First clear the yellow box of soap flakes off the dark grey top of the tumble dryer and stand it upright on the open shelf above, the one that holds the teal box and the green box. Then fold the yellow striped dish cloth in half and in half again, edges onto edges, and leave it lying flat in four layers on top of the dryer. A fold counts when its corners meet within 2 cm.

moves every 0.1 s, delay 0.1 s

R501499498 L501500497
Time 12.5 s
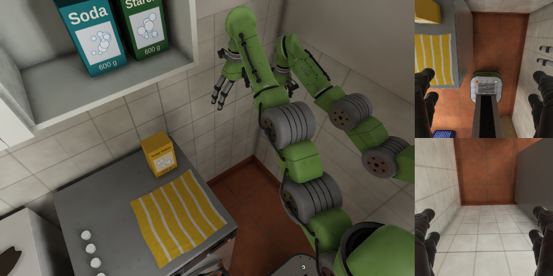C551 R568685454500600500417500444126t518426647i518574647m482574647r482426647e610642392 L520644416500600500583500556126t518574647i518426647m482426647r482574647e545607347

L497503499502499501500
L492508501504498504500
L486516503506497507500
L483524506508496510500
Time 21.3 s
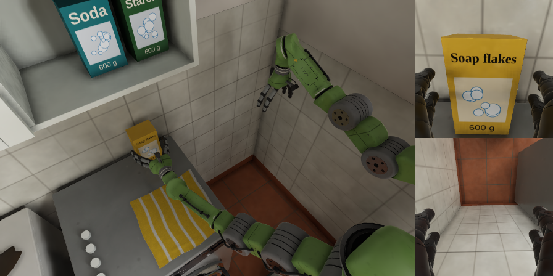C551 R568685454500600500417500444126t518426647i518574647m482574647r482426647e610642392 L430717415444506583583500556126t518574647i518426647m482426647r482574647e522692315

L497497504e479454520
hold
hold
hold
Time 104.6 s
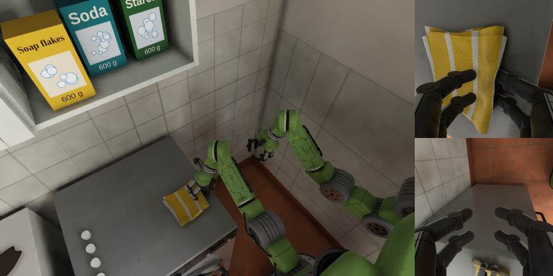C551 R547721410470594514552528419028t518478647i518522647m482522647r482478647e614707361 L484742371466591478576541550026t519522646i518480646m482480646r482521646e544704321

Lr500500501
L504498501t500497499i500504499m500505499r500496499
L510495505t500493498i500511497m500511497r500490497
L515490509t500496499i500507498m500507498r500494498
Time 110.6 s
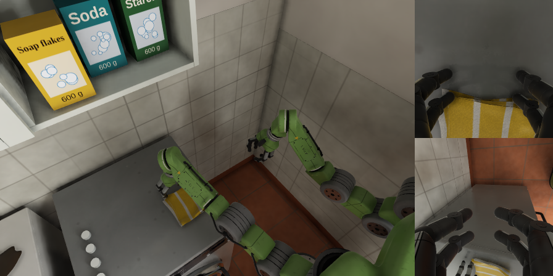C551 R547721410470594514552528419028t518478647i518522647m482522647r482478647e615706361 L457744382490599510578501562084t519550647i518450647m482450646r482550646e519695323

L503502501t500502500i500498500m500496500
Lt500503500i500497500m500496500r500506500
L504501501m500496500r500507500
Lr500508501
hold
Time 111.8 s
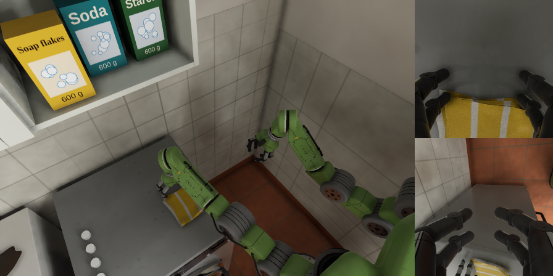C551 R547721409470594514552528419028t518478647i518522647m482522647r482478647e615706361 L458744382491599511578500562092t519554647i518446647m482445646r482556647e519695323

L501497499504500495500r500498500
L501499499t500498500i500502500m500503501r500497501
L500500498i500504500m500506501r500495501
L499500497501501499500t500491500i500514500m500516501r500486501
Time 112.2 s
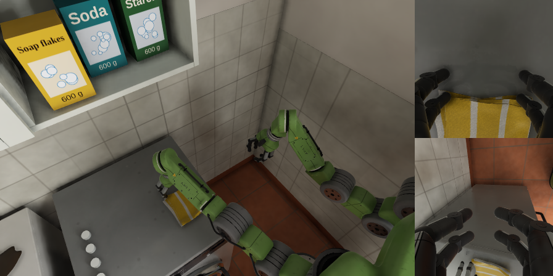C551 R547721409470594514552528419028t518478647i518522647m482522647r482478647e615706361 L458743382497599515578493562091t519554647i518446647m482445646r482555646e517693322

L499500497501502499500t500479499i500531498m500532498r500469498
L499501497t500466495i500547489m500550489r500453489
Lt500505500i500491500m500492500r500508499
L501499499500500501500m500475502
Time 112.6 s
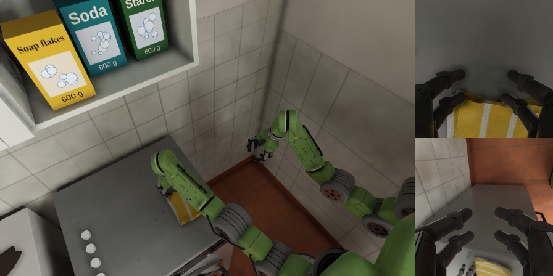C551 R547721409470594514552528419028t518478647i518522647m482522647r482478647e615706361 L457744381498599516579492560039t519532646i518476644m482475644r482525645e516693321

L502500500497500505500m500470504
L503504500494500508500m500482500
L503505500495500506500m500488500r500504500
L502503500498500503500m500491499
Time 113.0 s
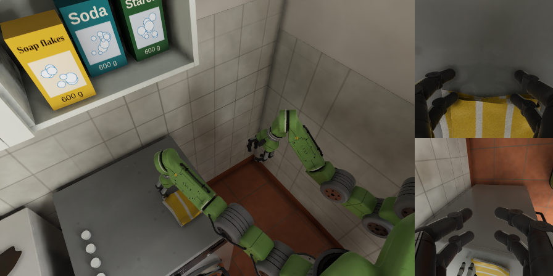C551 R547721409470594514552528419028t518478647i518522647m482522647r482478647e615706361 L457744381492599512580499560079t519548647i518453647m482454647r482547646e518695322

Lm500497500
Lm500503500r500502501
Lm500505500
Lm500504500
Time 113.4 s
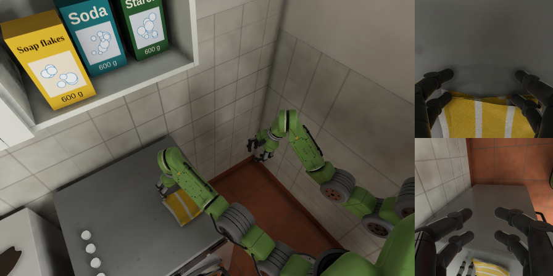C551 R547721409470594514552528419028t518478647i518522647m482522647r482478647e615706361 L457744381490599510580502560081t519549647i518452647m482447646r482548646e519695323

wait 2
Lt500502500i500498500m500499500r500504501
L503503501t500503500i500497500m500498500r500506501
L504504501t500504500i500496500m500497500r500508500
L504504501m500497500r500508500
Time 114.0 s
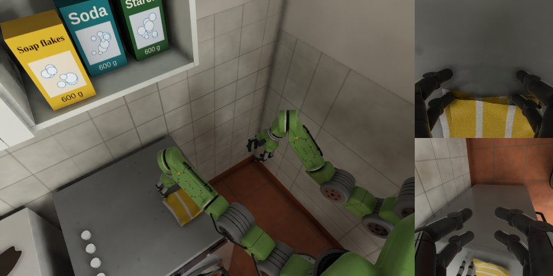C551 R547721409470594514552528419028t518478647i518522647m482522647r482478647e615706361 L457744381490599510580501560085t519551647i518450647m482450646r482550647e519695323

L503504501i500498500r500507500
Lr500506500
Lr500504500
hold
Lr500501501
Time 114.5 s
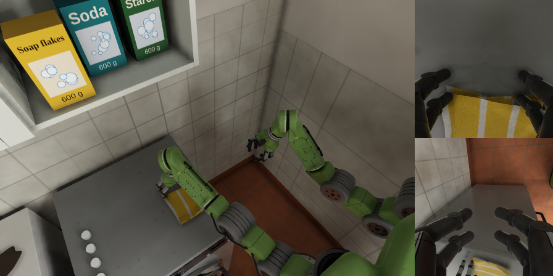C551 R547721409470594514552528419028t518478647i518522647m482522647r482478647e615706361 L457744382490599511580501560089t519553647i518448647m482447646r482556647e519695323

hold
Lr500500501
L502499500r500499500
L502494499
L502488499r500499500
L503484498t500498500i500502500m500503500r500498500
L506486494500501497500t500492500i500508500m500509500r500493500
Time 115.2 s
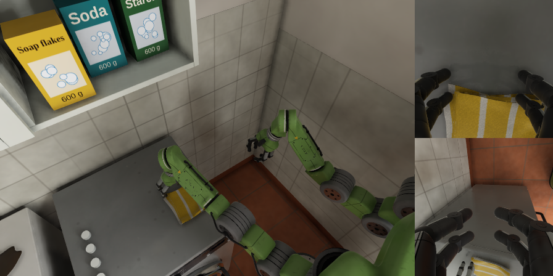C551 R547721410470594513552528419028t518478647i518522647m482522647r482478647e615706361 L457742382490599510580502560089t519553647i518448647m482447646r482555647e519694323

L509490488499502494500t500489500i500512500m500512500r500488500
L512495484499502492500t500491500i500512500m500512500r500488500
Re499499501 L515500482499502491500t500494500i500512500m500512500r500488500e498500492
L515503482499503491500t500496500i500511500m500511500r500488500e498504492
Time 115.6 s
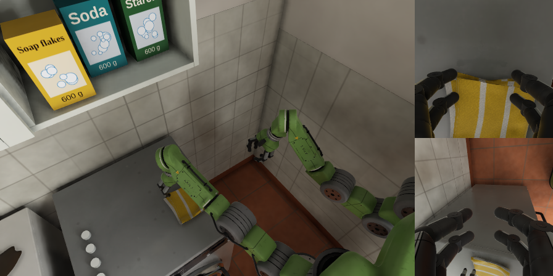C551 R547721409470594514552528419028t518478647i518522647m482522647r482478647e615706361 L461738378497599510581497559068t519543647i518458647m482458646r482545647e519691321

L514504483499503491500t500496500i500505500m500505500r500489500e498502493
Re497503502 L513505487499502492500t500491500i500505500m500504500r500495500e498502494
L511505490500501494500t500495500r500496500e499502496
Re498500502 L506502494t500495500e499501498
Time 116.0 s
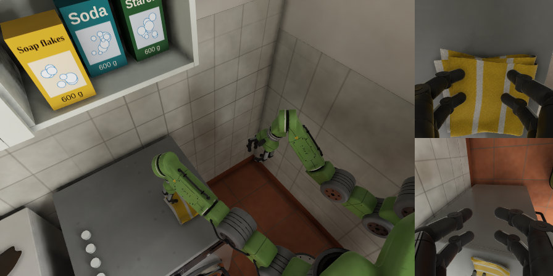C551 R547721409470594514552528419028t518478647i518522647m482522647r482478647e615706361 L467740371509599508582488556053t519536647i518467647m482467646r482533647e519693317

Lt500497499i500505499m500505499r500494499e498499501
L502499499t500492498i500512497m500512497r500488497
Lt500499500i500499500m500500501r500501500
Li500496501m500496501r500504501
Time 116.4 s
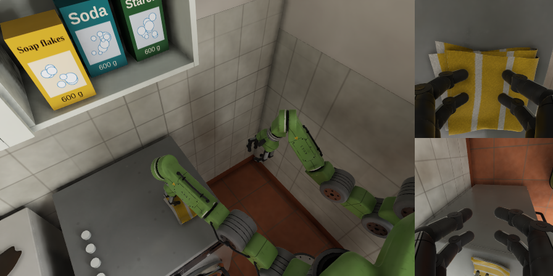C551 R547721410470594514552528419028t518478647i518522647m482522647r482478647e615707361 L468740369512599509582485555040t519530646i518474646m482473645r482526646e519693316

hold
hold
Lm500499500
hold
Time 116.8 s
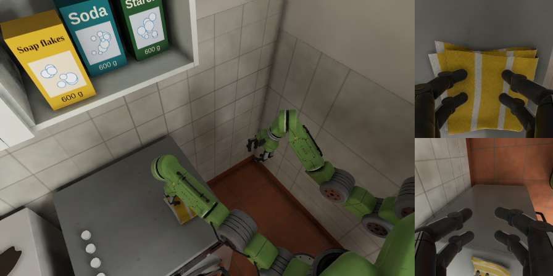C551 R547721410470594514552528419028t518478647i518522647m482522647r482478647e615707361 L468740369512599508582485555045t519531647i518470647m482469646r482530647e519693316

hold
hold
L502499500
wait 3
L502502499
L502505499
L501506500
L501505500
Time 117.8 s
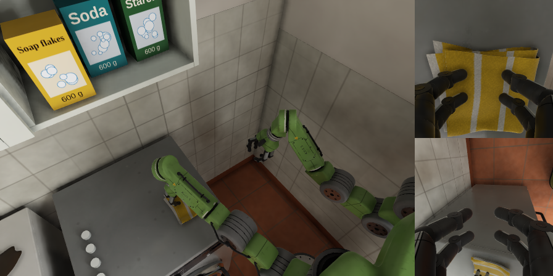C551 R547721410470594514552528419028t518478647i518522647m482522647r482478647e615707361 L468742369512599508582485555045t519531647i518470647m482469646r482530647e520694316

L501502499
L501500498
L499500498
L498500497
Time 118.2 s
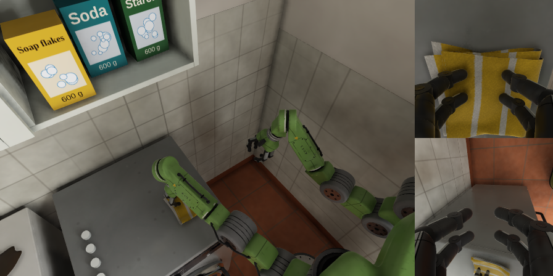C551 R547721410470594514552528419028t518478647i518522647m482522647r482478647e615707361 L468743369512599508582485555044t519531647i518470647m482470646r482530647e520695316

L497500497i500499500
L498500497
L499499498
Li500498500
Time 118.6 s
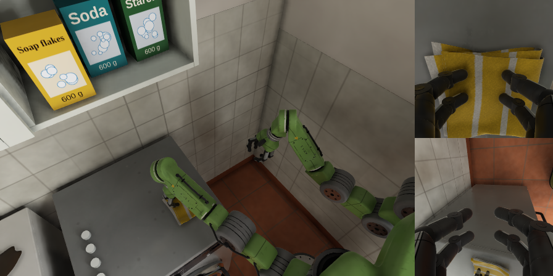C551 R547721410470594514552528419028t518478647i518522647m482522647r482478647e615707361 L466743368512599508582485555044t519531647i518471646m482470646r482530647e519695316

Lm500499501
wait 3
L501498499i500499501m500498500
hold
L499498498
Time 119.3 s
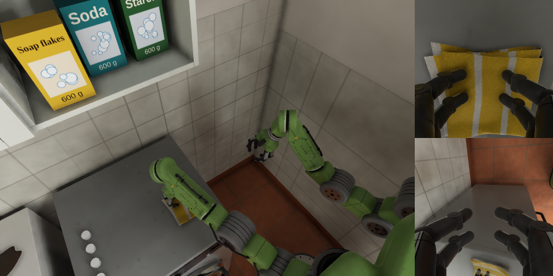C551 R547721410470594514552528419028t518478647i518522647m482522647r482478647e615707361 L466743368512599508582485555045t519531647i518469646m482470647r482530647e519694316

Li500501500m500499500
L499499497m500501500
L499499497m500501500
L499498498
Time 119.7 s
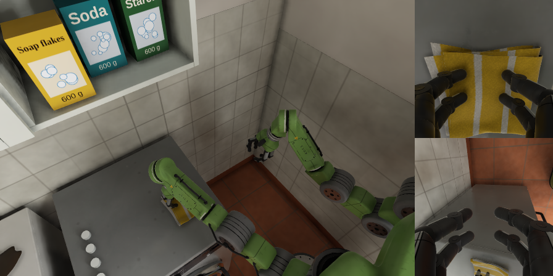C551 R547721410470594514552528419028t518478647i518522647m482522647r482478647e615707361 L465743368512599508582485555045t519531647i518469647m482469647r482530647e518694315

L499498498
L499498498
L499498498
L499498498
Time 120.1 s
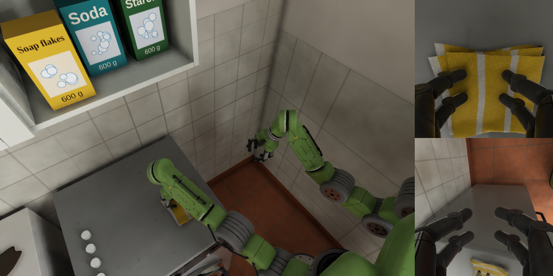C551 R547721410470594514552528419028t518478647i518522647m482522647r482478647e615707361 L464742367512599508582485555045t519531647i518469647m482469647r482530647e517694315

hold
L500498498
L499498498
L499498498
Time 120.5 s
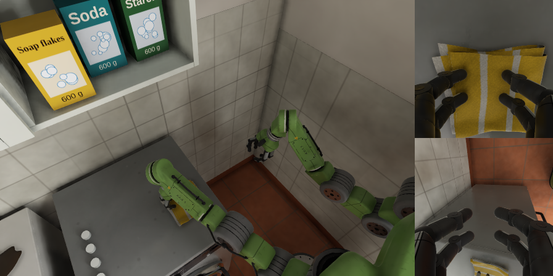C551 R547721410470594514552528419028t518478647i518522647m482522647r482478647e615707361 L463742366512599508582485555045t519531647i518469647m482469647r482530647e517693315

L499499498
L499499497
hold
hold
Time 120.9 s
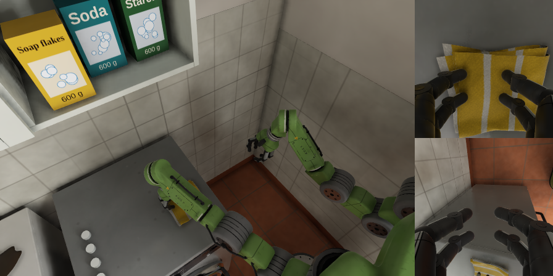C551 R547721410470594514552528419028t518478647i518522647m482522647r482478647e615707361 L462742365512599508582485555045t519531647i518469647m482469647r482530647e516693315

hold
L502495500
L501493500t500497500i500504500m500503500r500497500
L496494499499497501500t500495500i500506500m500505500r500495500
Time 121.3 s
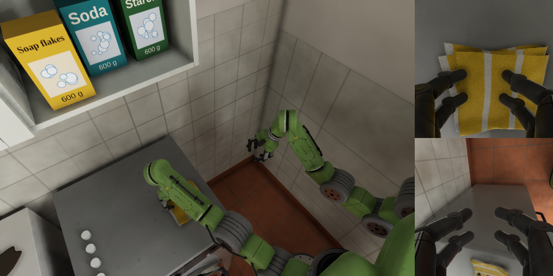C551 R547721410470594514552528419028t518478647i518522647m482522647r482478647e615707361 L462741365512599509582485555045t519531647i518470647m482470647r482530647e516692315

L490498498498494502500t500495500m500505500r500495500
L484500499497492502500t500495500i500506500m500505500r500495500
L482501499497490503500t500499500i500502500m500501500r500499500
L485500499498491503500t500492497i500513496m500512496r500488496
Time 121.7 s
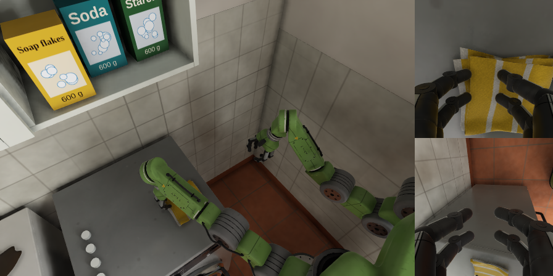C551 R547721409470594514552528419028t518478647i518522647m482522647r482478647e615707361 L456741365510599506577489563032t519524647i518476647m482475647r482524647e513690316

L490499499499494503500t500498500i500502500m500503500r500498500
L495499499500497502500t500494499i500509498m500509498r500492498
L500501500t500488497i500516494m500516495r500484495
Lt500501501i500496501m500497501r500503501
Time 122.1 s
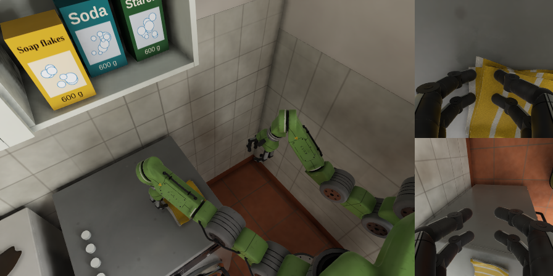C551 R547721410470594514552528419028t518478647i518522647m482522647r482478647e615707361 L452741365506600505572492569018t519519645i518484645m482483645r482517645e511689317

hold
hold
hold
L501500499t500503500i500497500m500497500r500503500
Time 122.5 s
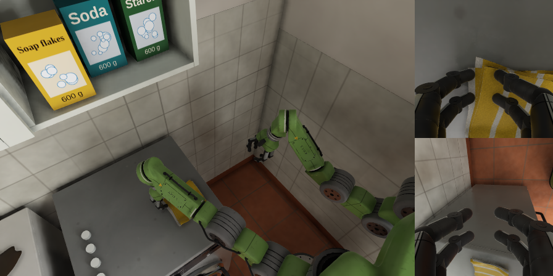C551 R547721410470594514552528419028t518478647i518522647m482522647r482478647e615707361 L452742365506600505572492569025t519521647i518480646m482479646r482521646e511689317

L501502499m500498500r500502500
L502502499
L502501499
L502500500
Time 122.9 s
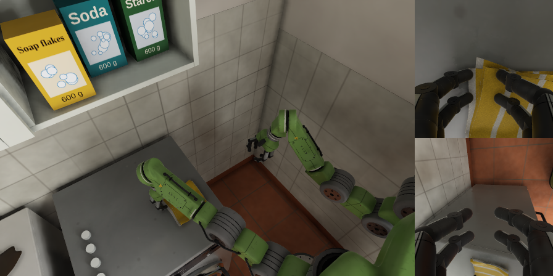C551 R547721410470594514552528419028t518478647i518522647m482522647r482478647e615707361 L452743365506600505572492569030t519523647i518477646m482477646r482523646e511690317

hold
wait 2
L502500500
L502502500
L503503500
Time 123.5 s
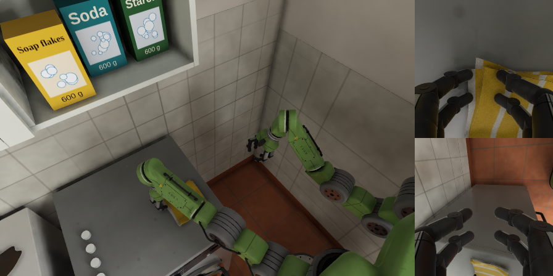C551 R547721410470594514552528419028t518478647i518522647m482522647r482478647e615707361 L452743365506600505572492569030t519523647i518477646m482477646r482523646e511690317

L502502500
L502501500
Lt500497500i500502500m500502500r500498500
L501500499t500495498i500507498m500507498r500493498
